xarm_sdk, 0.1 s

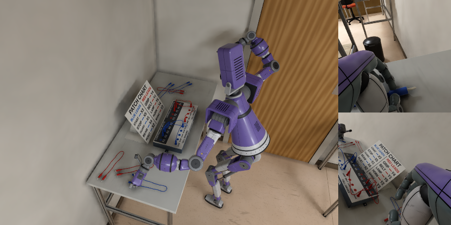R 291 -377 419, 16 21 -96, 58 77 27, 10, tips 17 29 106, 18 65 108, 6 43 74, -10 40 66. L 383 714 -2, 41 17 -89, 37 -93 0, 0, tips 18 -35 106, 20 -56 108, 6 -44 65, -10 -42 57. Base. Camera -306 1232 1466, 42 -57 -70, -81 -59 -1
right.set_servo_cartesian([291.1, -377.0, 419.1, 164.6, 0.1, 142.8])
right.set_gripper_position(90)
right.move_thumb(17.5, 29.1, 106.0)
right.move_index(17.7, 65.2, 108.1)
right.move_middle(5.9, 43.2, 74.2)
right.move_ring(-9.8, 40.3, 65.9)
left.set_servo_cartesian([382.6, 714.4, -2.3, -179.9, -26.5, 21.7])
left.set_gripper_position(0)
left.move_thumb(17.9, -34.8, 106.1)
left.move_index(20.1, -56.0, 107.8)
left.move_middle(6.5, -43.5, 64.7)
left.move_ring(-10.0, -41.7, 56.8)
base.move(0.0, 0.0, 0.0)

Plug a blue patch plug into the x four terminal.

right.set_gripper_position(94)
right.move_thumb(17.5, 29.0, 106.0)
right.move_index(17.4, 65.8, 107.9)
right.move_middle(5.8, 43.5, 73.7)
right.move_ring(-9.9, 40.6, 65.2)
left.set_servo_cartesian([382.6, 714.4, 3.2, -179.9, -26.5, 21.7])
left.move_thumb(18.8, -42.6, 102.0)
left.move_index(20.6, -48.0, 103.2)
left.move_middle(6.5, -44.0, 63.6)
left.move_ring(-10.0, -42.6, 56.0)
base.move(0.1, -0.1, 0.0)
